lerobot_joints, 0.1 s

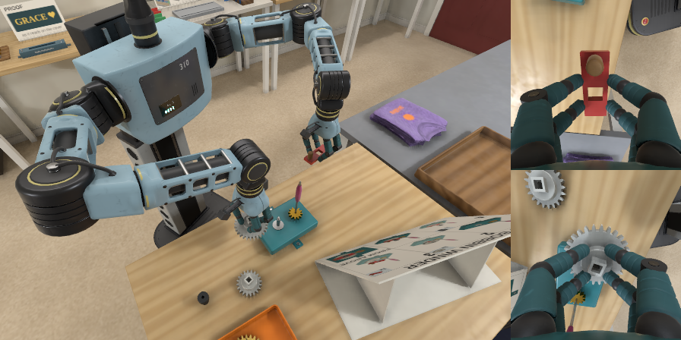R joints 104 37 -110 106 -83 78 76, 450 -128 925, 0 -2 -100, -98 18 0, 16, tips 19 -15 131, 19 18 131, -19 16 131, -19 -14 130. L joints 101 42 -102 98 -83 84 -140, 493 166 956, 0 0 -100, -96 26 -1, 25, tips 19 20 131, 19 -21 131, -19 -21 131, -19 20 131. Torso joints 680. Base. Camera 677 -405 1531, -39 53 -75, 82 57 -3
{"right_j1.pos": 103.9, "right_j2.pos": 37.4, "right_j3.pos": -109.8, "right_j4.pos": 105.9, "right_j5.pos": -82.8, "right_j6.pos": 77.5, "right_j7.pos": 76.0, "right_grip.pos": 15, "right_thumb_x.pos": 18.9, "right_thumb_y.pos": -14.7, "right_thumb_z.pos": 130.8, "right_index_x.pos": 18.6, "right_index_y.pos": 17.8, "right_index_z.pos": 131.1, "right_middle_x.pos": -18.6, "right_middle_y.pos": 16.4, "right_middle_z.pos": 130.7, "right_ring_x.pos": -18.6, "right_ring_y.pos": -14.1, "right_ring_z.pos": 130.3, "left_j1.pos": 100.7, "left_j2.pos": 41.7, "left_j3.pos": -101.8, "left_j4.pos": 97.7, "left_j5.pos": -83.0, "left_j6.pos": 84.0, "left_j7.pos": -140.5, "left_grip.pos": 22, "left_thumb_x.pos": 18.6, "left_thumb_y.pos": 19.5, "left_thumb_z.pos": 131.4, "left_index_x.pos": 18.6, "left_index_y.pos": -21.3, "left_index_z.pos": 130.8, "left_middle_x.pos": -18.6, "left_middle_y.pos": -20.8, "left_middle_z.pos": 130.8, "left_ring_x.pos": -18.6, "left_ring_y.pos": 20.1, "left_ring_z.pos": 130.7, "t1.pos": 679.9, "forward.pos": 0.0, "left.pos": 0.0, "turn_left.pos": 0.0}

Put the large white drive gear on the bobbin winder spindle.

{"right_j1.pos": 102.9, "right_j2.pos": 26.6, "right_j3.pos": -107.3, "right_j4.pos": 93.6, "right_j5.pos": -80.0, "right_j6.pos": 79.0, "right_j7.pos": 69.5, "right_grip.pos": 2, "right_thumb_x.pos": 18.5, "right_thumb_y.pos": -8.5, "right_thumb_z.pos": 128.6, "right_index_x.pos": 18.6, "right_index_y.pos": 7.9, "right_index_z.pos": 128.0, "right_middle_x.pos": -18.6, "right_middle_y.pos": 7.9, "right_middle_z.pos": 127.8, "right_ring_x.pos": -18.6, "right_ring_y.pos": -6.9, "right_ring_z.pos": 127.5, "left_j1.pos": 100.6, "left_j2.pos": 41.7, "left_j3.pos": -101.8, "left_j4.pos": 97.7, "left_j5.pos": -83.0, "left_j6.pos": 84.0, "left_j7.pos": -140.5, "left_grip.pos": 9, "left_thumb_x.pos": 18.6, "left_thumb_y.pos": 9.5, "left_thumb_z.pos": 128.2, "left_index_x.pos": 18.6, "left_index_y.pos": -4.3, "left_index_z.pos": 124.6, "left_middle_x.pos": -18.6, "left_middle_y.pos": -4.0, "left_middle_z.pos": 124.9, "left_ring_x.pos": -18.6, "left_ring_y.pos": 4.5, "left_ring_z.pos": 125.4, "t1.pos": 680.3, "forward.pos": -0.2, "left.pos": 0.1, "turn_left.pos": 0.0}
